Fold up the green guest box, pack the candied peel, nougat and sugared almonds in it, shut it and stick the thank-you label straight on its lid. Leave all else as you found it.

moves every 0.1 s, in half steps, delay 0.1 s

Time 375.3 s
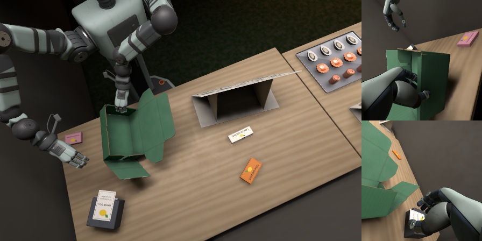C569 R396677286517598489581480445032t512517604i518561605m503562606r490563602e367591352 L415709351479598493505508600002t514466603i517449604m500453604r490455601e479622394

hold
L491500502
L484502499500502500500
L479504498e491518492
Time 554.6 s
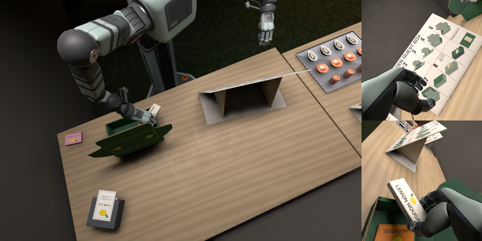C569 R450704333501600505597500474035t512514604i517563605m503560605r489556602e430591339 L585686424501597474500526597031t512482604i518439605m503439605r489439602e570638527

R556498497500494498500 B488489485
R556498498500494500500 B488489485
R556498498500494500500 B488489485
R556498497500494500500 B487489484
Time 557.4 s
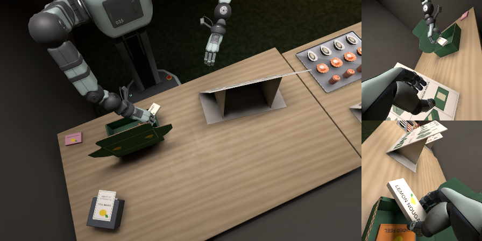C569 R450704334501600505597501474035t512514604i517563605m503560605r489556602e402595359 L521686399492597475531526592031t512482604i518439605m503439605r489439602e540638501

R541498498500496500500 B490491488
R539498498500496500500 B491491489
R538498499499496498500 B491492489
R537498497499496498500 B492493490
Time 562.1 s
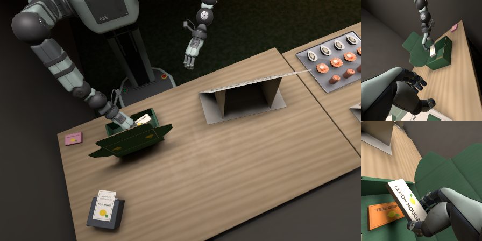C569 R433705324511599495577488438035t512514604i518563605m503559605r489556601e383601367 L500686395490597476540526588031t512482604i518439605m503439605r489439602e529638495

R462502479495526495500
R462502479493528494500
R462502479494526492500
R462510477495522493500
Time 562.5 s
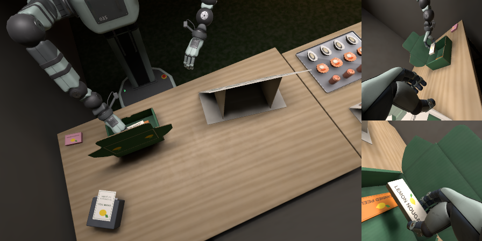C569 R427705319514599489565483426035t512514604i518563605m503559605r489556601e380601366 L500686395490597476540526588031t512482604i518439605m503439605r489439602e529638495

R463520475497516495500
R467532474
R472544477500502500500
R483552486
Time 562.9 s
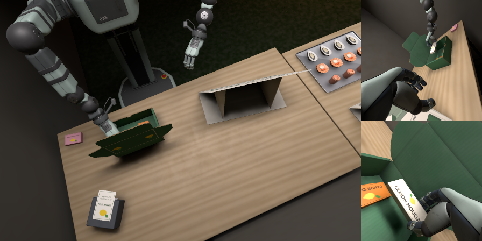C569 R419711313515598485555479419035t512514604i518563605m503559605r489556601e376605363 L500686395490597476540526588031t512482604i518439605m503439605r489439602e529638495

R492554492
R497548495
R498536498
R498520500
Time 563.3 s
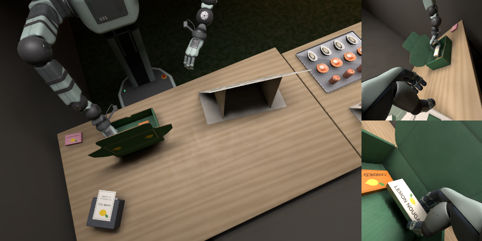C569 R418721311515598486555480419035t512514604i518563605m503559605r489556601e376616360 L500686395490597476540526588031t512482604i518439605m503439605r489439602e529638495

hold
hold
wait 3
R496496501
hold
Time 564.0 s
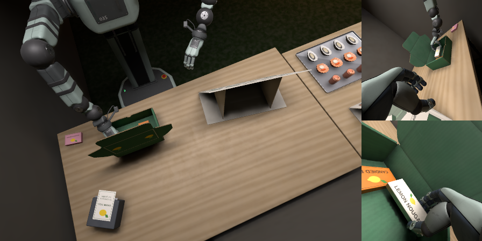C569 R418724311515598486555479419035t512514604i518563605m503559605r489556601e377618360 L500686395490597476540526588031t512482604i518439605m503439605r489439602e529638495

hold
hold
R497508503
R497516505
R497518505
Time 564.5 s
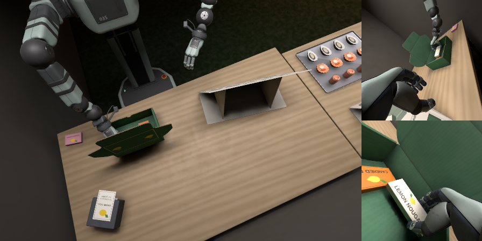C569 R417724311515598486555479419035t512514604i518563605m503559605r489556601e377619360 L500686395490597476540526588031t512482604i518439605m503439605r489439602e529638495

R497516503
R497518505
R499516504
R498508502500502500500
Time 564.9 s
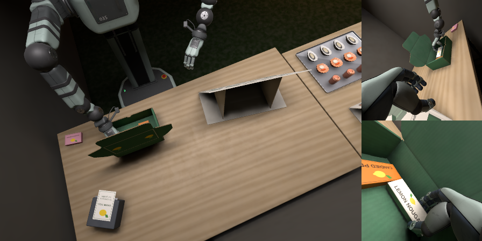C569 R417728312515598486555479419035t512514604i518563605m503559605r489556601e377622359 L500686395490597476540526588031t512482604i518439605m503439605r489439602e529638495

R498502502
hold
hold
R500500498
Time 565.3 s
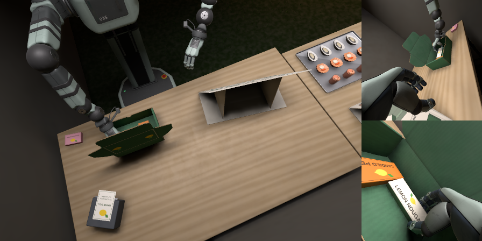C569 R417729312515598485555480419035t512514604i518563605m503560605r489556601e377623359 L500686395490597476540526588031t512482604i518439605m503439605r489439602e529638495

R501500496
hold
R500500500
hold
hold
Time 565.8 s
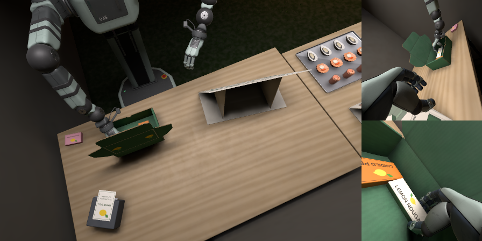C569 R418729311515598486555480419035t512514604i518563605m503559605r489556601e377624359 L500686395490597476540526588031t512482604i518439605m503439605r489439602e529638495

Rt502527493i499486497m500491498r501497499
Rt500509499i500495499m500497499r500499500
Rt500499500i500501500m500501500r500501500
hold
Ri500501500m500501500r500501500
Rt500499500i500501500m500501500r500501500
Rt500498500i500503500m500503500r500503500
Rt501495500i500507500m500508500r500509500
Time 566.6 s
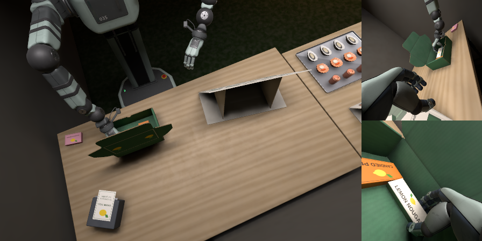C569 R418729311515598486555480419039t512511604i518565605m503561606r489558602e378624359 L500686395490597476540526588031t512482604i518439605m503439605r489439602e529638495

Rt501494500i500508500r500510500
Rt501495500i500504500m500505499r501508500
Ri500499500r501505500
Rt501497500
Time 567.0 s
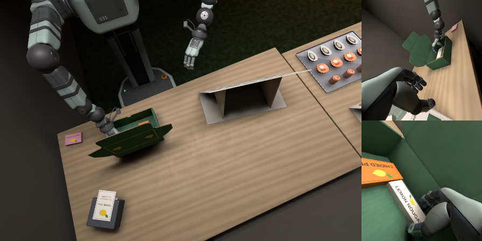C569 R418729311515598486555480419049t512509604i518572606m503569606r489568602e378624359 L500686395490597476540526588031t512482604i518439605m503439605r489439602e529638495

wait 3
Rt501498500
R498500502
R498488502
R499472504
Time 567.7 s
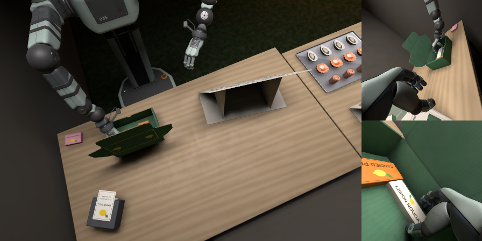C569 R418729311515598486555480419049t513508604i518570606m503569605r490570602e378623359 L500686395490597476540526588031t512482604i518439605m503439605r489439602e529638495

R501452504t500501500
R501438506t499502500
R499432506
R497434505
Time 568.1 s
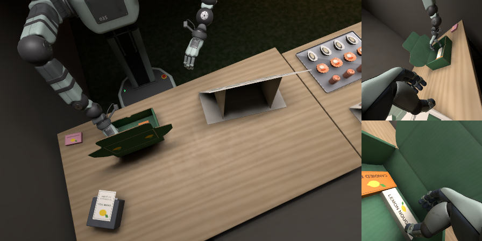C569 R418720312515598485555480419049t513508604i518570606m503569605r490570602e377615360 L500686395490597476540526588031t512482604i518439605m503439605r489439602e529638495

R495446505
R495462505
R495480505
hold
